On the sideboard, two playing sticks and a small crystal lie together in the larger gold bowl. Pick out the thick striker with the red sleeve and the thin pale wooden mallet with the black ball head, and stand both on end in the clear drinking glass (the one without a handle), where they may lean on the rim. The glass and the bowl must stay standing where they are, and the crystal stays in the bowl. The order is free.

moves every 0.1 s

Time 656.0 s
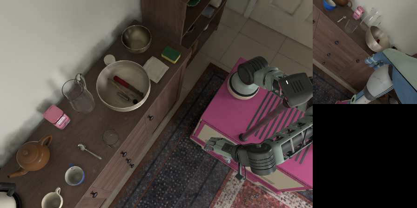C569 R558752296500600500418500557081t513490603i518589604m503590605r489590602l476588586e663740338

R501501501
R496505505500498500500
R488504513501494500500t500501500i500499500m500499500r500499500
R478504522501490500500t500504501i500498501r500496500l500497502
R469505530501487500500t500518504i500490503m500493501
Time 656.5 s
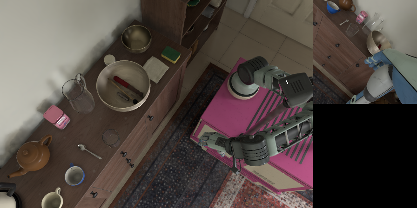C569 R551752303500600501412500548081t513493604i518587605m503589605r490587602l476586587e662736341

R475505525501489501500t500506502i500495501m500499500l500498501e497495504
R488504513t500498500i500499500m500498500e501513488
Ri500504499e503523479
R501504500500500500500e501524479
R501504500t500499500m500499500r500499500l500499500e499524479
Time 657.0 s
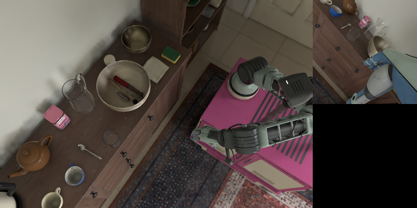C569 R545752308500600502409499541078t512494605i518585606m503585606r490586602l477583588e662741336

R489503511500495500500t500502501r500497500e494509491
R472502525501488500500t500511502i500496501m500498500e488488506
R473501524501489500500t500502500i500497500m500498500e488487507
R489503510t500507501i500497501m500498500l499503499e494503496
Rt500494499i500503499m500499500e497515487
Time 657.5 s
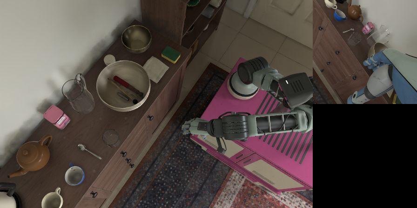C569 R537751315499600503404499529069t513501606i518583606m503583605r490583602l477581589e657742335

R496504505500498500500t500498500i500499500r500497500l499500500e496512489
R482505518500492500500t500506501i500495501m500498500e488504494
R473504527501488501500t500501499i500501499m500497500e481503493
R482504519i500505498e483513487
Rt500497498i500506498e488522482
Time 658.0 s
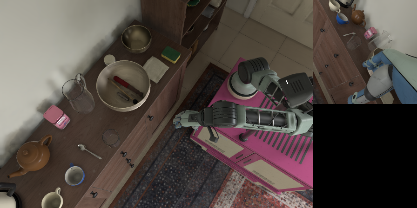C569 R528751323498600504401498517067t512500605i517579607m503580605r490580602l476580590e651747329

R500504500500500500500e489526481
Ri500504498e487526482
R494505505500497500500t500502500i500498498m500497500r500497500l501498501e487513491
R479504517501491500500t500511501i500503500r500498500l501499500e487484508
R478503519500491500500t500502500i500507498m500499500l500498501e490474515
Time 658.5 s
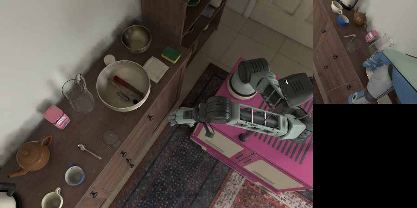C569 R522751328498600504400498509062t513505605i517581607m503578605r490578602l477578590e644753324

R490504509i500501499m500499500r500499500l500499500e496486508
Ri500494499e500498502
Rt500509500i500501500m500497500
Rt500499500i501507498m500499500
Ri500501499
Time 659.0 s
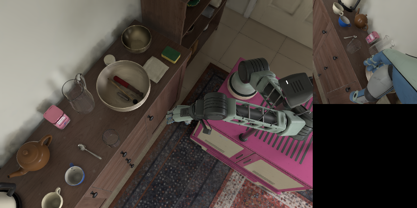C569 R521751329498600504400498507062t512505605i518583606m503576605r490578602l477575591e643749326

Rt500495500i500496499m500501500
R502506501t500505500i500501500m500499500
R502507501t501516500i500499500m500496500
Rt500498500i500501499m500501500
R501505500m500502500
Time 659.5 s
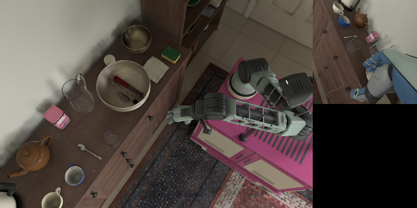C569 R521752329498600504400498507056t513508605i517579606m503575606r490578602l477576591e643750326

Ri500501499
Ri500498500
Rt500497500i500498500m500502500r500501500l499504499
R507501494503500502500
R516497485506500504500
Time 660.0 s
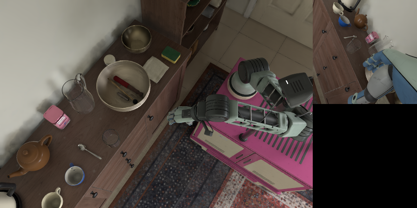C569 R523751327496600507400496507065t512500605i517578606m503578605r490578602l477579590e644751326

R525492474509500507500
R531488465512500509500m500499500r500498500e521529486
R536484461514500510500t500503500i500497500m500496500r500497500l500497501
R536482463514500511500r500497500
R539479467511499511500t500503500i500497500
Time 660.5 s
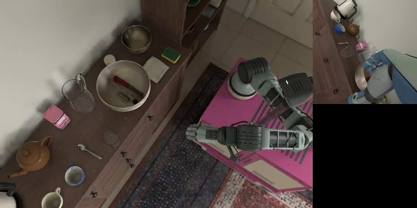C569 R540741309479593529403477504060t512502605i517576606m503575605r490575602l476577591e655764320

R542478472509498510500t500504500i500499500e522517497
R544476477507497510500t500499500i500501500e522513500
R546474479506496510500t500503500i500499500m500498500e523508503
R546472481506496509500t500499500i500501500m500500499
R544472483505495509500t500503500i500499500m500499500r500497500l501498501
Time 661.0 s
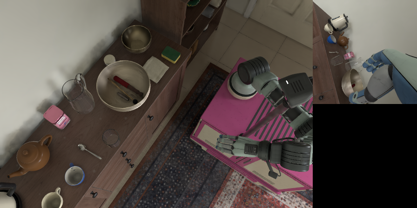C569 R563724297460583538409459494057t512504605i517575606m504574605r490575602l476577591e667770321

R543469488503494508500t500499500i500501500m500499500r500499500l501497501
R542467494502493507500t500502499i500497499m500498500r500498500
R540465498502493507500t500502500
R540463499501492506500i501500500e516486514
R537464504501492505500t500501500i500499500r500499500
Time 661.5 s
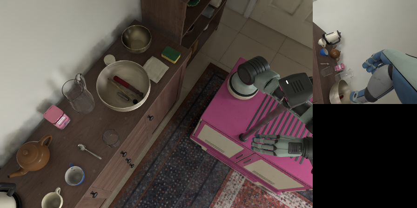C569 R584702294445576535417449480053t513507605i518574605m504572605r490573602l477574592e678764327

R535464509500492505500
R535463514500491505500i500498500
R536461518500490505500t500501500i500498500m500498500r500498500
R533461524500490504500t500504500i500497500m500499500r500497500l500497500
R528463530499490502500t500501500i500499500r500499500l500498500
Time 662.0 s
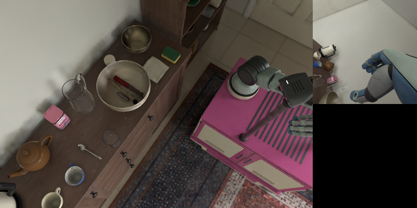C569 R602679303434571524426442466049t513509605i518570605m504571605r490570602l477571592e688752341

R521467536499489500500t500505500i500497500m500498500r500499500l500498500
R514472541499488499500t500501500i500499500m500499500l500501500e515473536
R506479548499489497500t500504500i500497500m500499500l499500500
R498486553499489494500t500501500m500499500r500498500
R487495553499489492500t500503500r500497500l500497500
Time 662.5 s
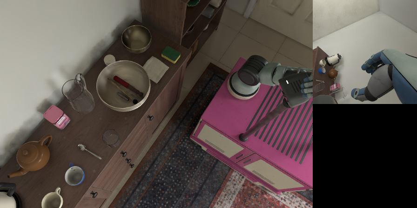C569 R606665327435576508431446452043t513512605i517567605m504569605r490569602l476571592e696737362

R476503550499490492500t499500500r500499500l500499500
R468511544500491491500t500503500i500498500m500499500r500498500l500498500e497477534
R462516541501492491500t500499500i500499500r500499500l500501500e491477530
R458520536500493491500t500499500m500497500l500499500e488478527
R457522531500494492500t500501500i500499500m500499500r500498500l500500499e484479524
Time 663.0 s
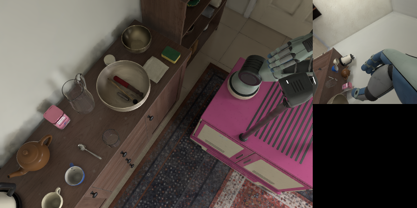C569 R587671350448585498431457441041t512513605i517566605m504567605r490567602l477569592e694724381

R454525529501495492500r500497500l500496500e480479522
R454526526501495492500t501510499i500495500m500499500l500497500e477479520
R452528523501495492500t500501500i500498500m500496500e474480518
R452530520502496493500t500508499i500496500m500497500
R452532520502497494500t500497500i500501500m500498500
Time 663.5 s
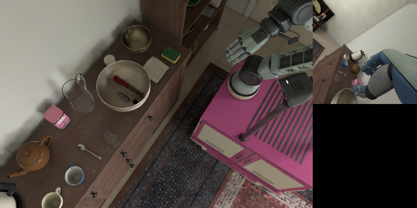C569 R561684363461592497431469434030t513520604i517561605m504564605r490564602l477566592e681712391

R453533520501497494500
R454533518501497494500
R455535515501497494500t500500501i500499500m500499500r500498500l500499500
R456537514501497495500t500503500l500497500e466487513
R458538514502498495500t500501500i500499500r500499500l500500499
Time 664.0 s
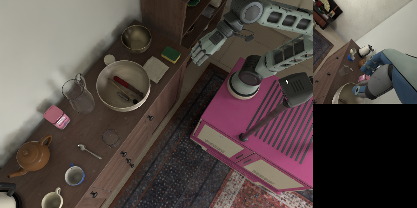C569 R537701372472596497432477430032t513518605i517562605m504563605r490562602l477564592e664704400

R458538513502498495500t500504499i500498500m500499500r500499500l500499500
R457538512501497495500t500499500i500499500m500498500
R458538511501498495500
R461537511501498496500
R469531510501498497500
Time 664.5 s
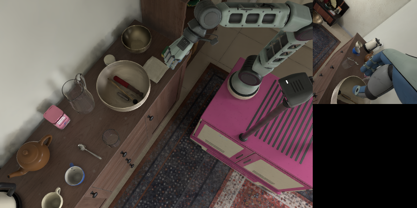C569 R515719379481598498434485427031t513518604i517561605m504561605r490562602l477564592e643698411

R479523508501499498500
R489513504500499499500
hold
R501504500500500500500
hold
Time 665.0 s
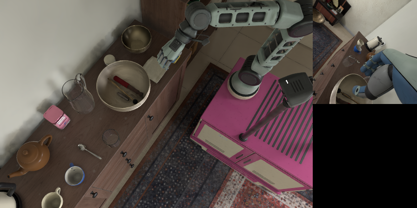C569 R511722381483598498434487426031t513518604i517561605m504561605r490562602l477564592e636698414

hold
hold
R500504499
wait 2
R492512499501500500500
R482521499501500499500
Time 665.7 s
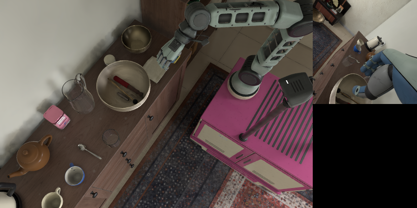C569 R509723381482598499434487426031t513518604i517561605m504561605r490562602l477564592e635698415

R472532502501500498500
R465539504502500499500
R461542506502499499500
R460542506502499498500
R461543507502500498500
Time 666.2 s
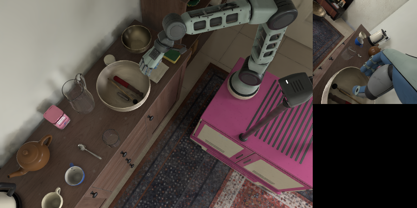C569 R490742383486599502434492425031t513518604i517561605m504561605r490562602l477564592e614699426

R464542505502500499500t500504500i500496500m500496500r500496500l500497500
R464542505502500499500i500498500m500499500l500496500
R463543505502500499500t501515496i500493498m500496499
R462545504502500499500t500503500i500498500m500499500
R465546503502499499500t500509497i500495499m500497499r500497500l500497500
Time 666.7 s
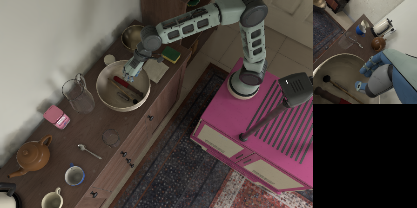C569 R470764386489599505434497425016t513527603i517555604m504557605r490558602l476560592e590706434

R468544503502499499500t499496502i500503501m500501501
R474539503501500499500t500507498i500497499m500498499
R481532503501500499500t500495502i500500501m500498501
R487522503t500503499i500498500m500498500
R494511501t500495502i500501501
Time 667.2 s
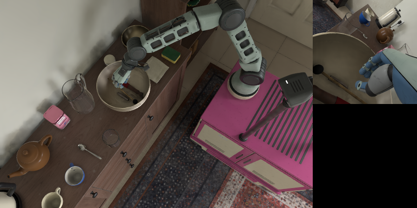C569 R456783388491599508435500424015t513527604i517554605m504555605r490555602l476557592e573715436

hold
Rt500496501
hold
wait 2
R501499499
R501497500
